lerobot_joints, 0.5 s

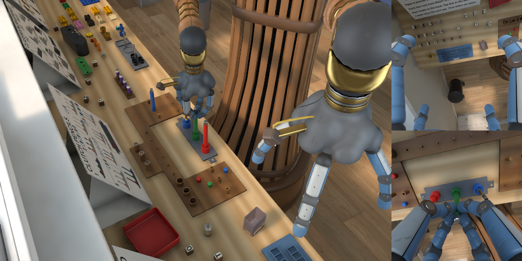R joints -86 -10 55 98 8 -92 -148, 468 -84 134, 0 0 -100, -100 -1 0, 11, tips 0 -14 179, 15 0 179, 0 16 179, -15 0 179. L joints 7 51 3 62 -2 -113 80, 849 359 480, 0 0 -100, 0 -100 0, 195, tips 0 110 179, 110 0 179, 0 -110 179, -110 0 179. Torso joints 632. Camera 1302 361 1020, -61 -33 -72, -45 89 -2
{"right_j1.pos": -86.3, "right_j2.pos": -10.3, "right_j3.pos": 55.0, "right_j4.pos": 97.9, "right_j5.pos": 8.4, "right_j6.pos": -91.9, "right_j7.pos": -148.2, "right_grip.pos": 5, "right_thumb_x.pos": 0.0, "right_thumb_y.pos": -14.5, "right_thumb_z.pos": 178.8, "right_index_x.pos": 15.2, "right_index_y.pos": -0.3, "right_index_z.pos": 178.7, "right_middle_x.pos": 0.0, "right_middle_y.pos": 15.6, "right_middle_z.pos": 179.2, "right_ring_x.pos": -14.9, "right_ring_y.pos": -0.4, "right_ring_z.pos": 179.3, "left_j1.pos": 7.4, "left_j2.pos": 51.5, "left_j3.pos": 2.6, "left_j4.pos": 61.5, "left_j5.pos": -2.3, "left_j6.pos": -112.8, "left_j7.pos": 80.1, "left_grip.pos": 100, "left_thumb_x.pos": 0.0, "left_thumb_y.pos": 109.8, "left_thumb_z.pos": 178.8, "left_index_x.pos": 109.8, "left_index_y.pos": 0.0, "left_index_z.pos": 178.8, "left_middle_x.pos": 0.0, "left_middle_y.pos": -109.8, "left_middle_z.pos": 178.8, "left_ring_x.pos": -109.8, "left_ring_y.pos": 0.0, "left_ring_z.pos": 178.8, "t1.pos": 632.1}

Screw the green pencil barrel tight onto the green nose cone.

{"right_j1.pos": -82.8, "right_j2.pos": -9.4, "right_j3.pos": 52.6, "right_j4.pos": 97.9, "right_j5.pos": 7.5, "right_j6.pos": -92.1, "right_j7.pos": -133.6, "right_grip.pos": 0, "right_thumb_x.pos": 0.0, "right_thumb_y.pos": -3.8, "right_thumb_z.pos": 173.0, "right_index_x.pos": 0.5, "right_index_y.pos": -0.3, "right_index_z.pos": 170.0, "right_middle_x.pos": 0.0, "right_middle_y.pos": -0.1, "right_middle_z.pos": 170.5, "right_ring_x.pos": 0.9, "right_ring_y.pos": -0.4, "right_ring_z.pos": 170.5, "left_j1.pos": 7.4, "left_j2.pos": 51.5, "left_j3.pos": 2.6, "left_j4.pos": 61.5, "left_j5.pos": -2.3, "left_j6.pos": -112.8, "left_j7.pos": 80.1, "left_grip.pos": 100, "left_thumb_x.pos": 0.0, "left_thumb_y.pos": 109.8, "left_thumb_z.pos": 178.8, "left_index_x.pos": 109.9, "left_index_y.pos": 0.0, "left_index_z.pos": 178.8, "left_middle_x.pos": 0.0, "left_middle_y.pos": -109.9, "left_middle_z.pos": 178.8, "left_ring_x.pos": -109.8, "left_ring_y.pos": 0.0, "left_ring_z.pos": 178.8, "t1.pos": 632.1}
